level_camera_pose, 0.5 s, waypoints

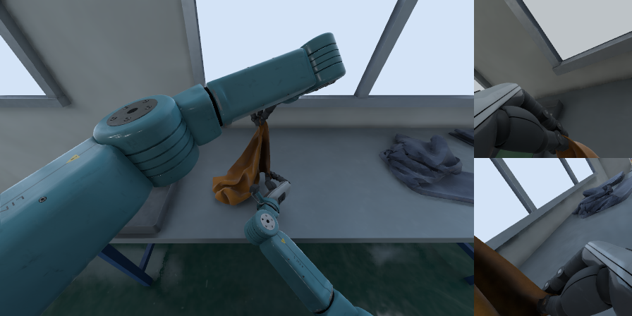R 122 423 405, -20 23 95, 98 0 21, 0, tips 16 39 125, 21 49 125, 6 49 125. L 70 217 434, -3 97 25, 65 21 -73, 0, tips 17 -44 125, 23 -52 126, 4 -46 125. Base. Head 0 40. Camera 499, 0 64 77, 100 0 0
R531606351480523595598500521000t500500500i500500500m500500500 L518554358497597525565521427000t500500500i500500500m500500500 B500500500 E500500

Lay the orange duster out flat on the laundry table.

R536603349464531588593499538001t503531486i498480490m499490495 L518554358497597525565521427001t501467485i495523488m502510494
